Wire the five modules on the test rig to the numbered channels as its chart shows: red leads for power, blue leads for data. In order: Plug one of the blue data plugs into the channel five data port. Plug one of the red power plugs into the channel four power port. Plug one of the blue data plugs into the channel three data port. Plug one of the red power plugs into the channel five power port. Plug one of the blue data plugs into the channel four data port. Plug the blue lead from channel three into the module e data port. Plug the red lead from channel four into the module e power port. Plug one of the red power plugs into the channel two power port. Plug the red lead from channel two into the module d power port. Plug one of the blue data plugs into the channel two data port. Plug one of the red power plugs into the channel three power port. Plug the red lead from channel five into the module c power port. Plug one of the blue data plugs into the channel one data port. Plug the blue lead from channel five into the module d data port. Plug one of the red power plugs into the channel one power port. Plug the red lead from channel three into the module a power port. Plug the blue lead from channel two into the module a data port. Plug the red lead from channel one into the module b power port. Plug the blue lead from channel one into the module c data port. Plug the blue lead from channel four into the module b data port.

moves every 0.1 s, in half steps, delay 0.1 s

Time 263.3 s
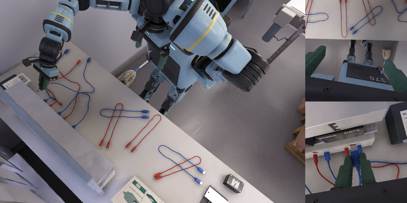C558 R403708382469587461422500563015e440646476 L522620366499600500437500577110e588593338

R494498495
R490498495498502502500
R488498495
R490496495498500502500
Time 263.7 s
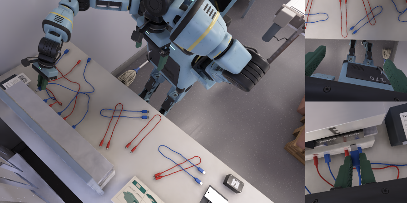C558 R401708381468586460423500563015e440646475 L522620366499600500437500577110e588593338

R491496493
R491498493498500500500
R493500491
R495502489
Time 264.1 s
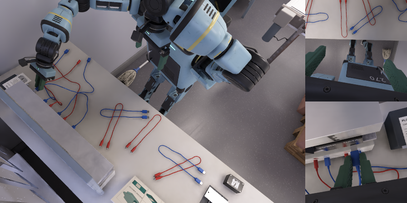C558 R400707379468585459422501563015e440647474 L522620366499600500437500577110e588593338

R493500489
R491502489
R491502489
R491502489
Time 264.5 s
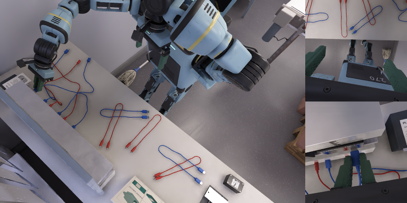C558 R399707378468586459422501563015e441647471 L522620366499600500437500577110e588593338

R489502487
R487502485
R486504482
R486504482
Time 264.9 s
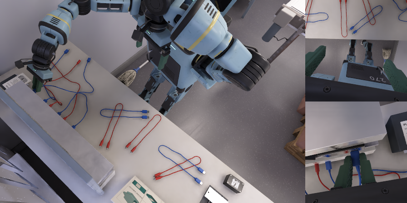C558 R398707377469586460423501563015e441648469 L522620366499600500437500577110e588593338

R498502498
R498504498498500502500
hold
hold
